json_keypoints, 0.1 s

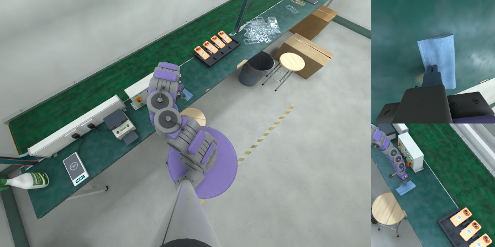R 512 -319 772, 4 -36 -93, 7 -93 36, 0. Camera 16 100 1696, 27 -25 -93, -68 -73 0
{"arm": {"points": [507.7, -275.6, 884.2, 511.2, -309.6, 768.7, 512.7, -328.6, 776.2]}}

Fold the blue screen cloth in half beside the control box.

{"arm": {"points": [506.5, -272.5, 882.6, 509.1, -303.7, 766.4, 510.8, -322.5, 773.2]}}
